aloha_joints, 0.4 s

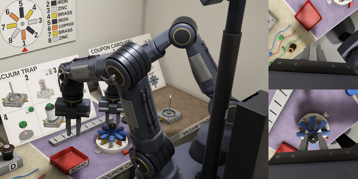R joints -53 48 -24 95 1 51 77, 418 43 96, 1 0 -100, -69 -73 0, 28. L joints 4 0 2 115 -22 66 -38, 346 286 202, 0 0 -100, -71 -71 0, 20. Torso joints 505. Base. Camera -567 938 930, 62 -64 -45, -70 -71 5
[0.072, 0.002, 0.027, 2.003, -0.388, 1.149, -0.667, 0.18, -0.917, 0.835, -0.413, 1.665, 0.014, 0.882, 1.348, 0.26, 0.505, 0.000, 0.000, 0.000]

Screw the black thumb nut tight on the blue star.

[0.072, 0.002, 0.026, 2.002, -0.388, 1.148, -0.669, 0.18, -1.064, 0.899, -0.630, 1.668, 0.238, 0.901, 2.049, 0.00, 0.505, 0.000, 0.000, 0.000]
